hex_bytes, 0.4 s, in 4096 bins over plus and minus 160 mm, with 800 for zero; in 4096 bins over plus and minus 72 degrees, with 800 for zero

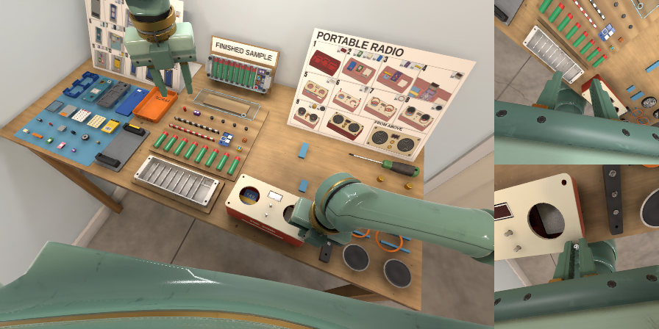R 137 549 152, -8 100 4, 91 9 -41, 9. L -150 338 399, 0 100 0, 99 0 17, 43. Base. Camera 638, 0 85 53, 100 0 0

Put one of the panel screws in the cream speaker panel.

8098018027F27FE802CA38008008008008008009C4800800800
